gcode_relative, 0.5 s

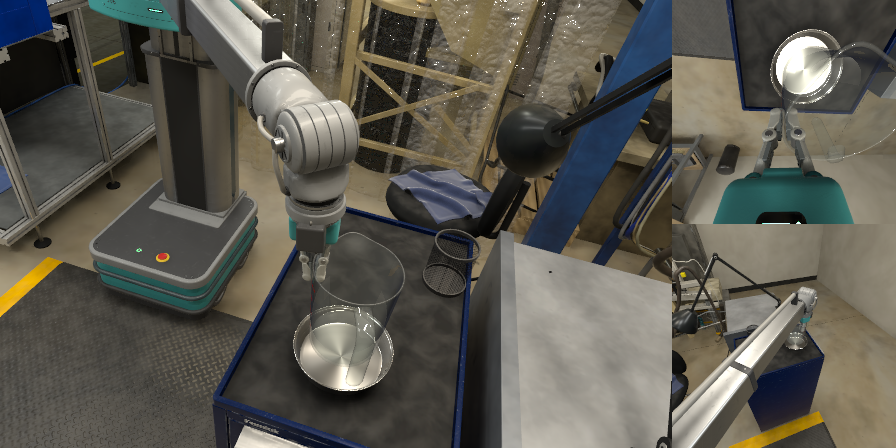R 839 768 181, -1 8 -100, -16 98 8, 2. Camera 1250 860 609, -76 -14 -63, -27 95 12

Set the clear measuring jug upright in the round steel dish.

G91 G1 X0.8 Y0.7 Z-35.0 A0.0 B0.0 C0.0 S0.4
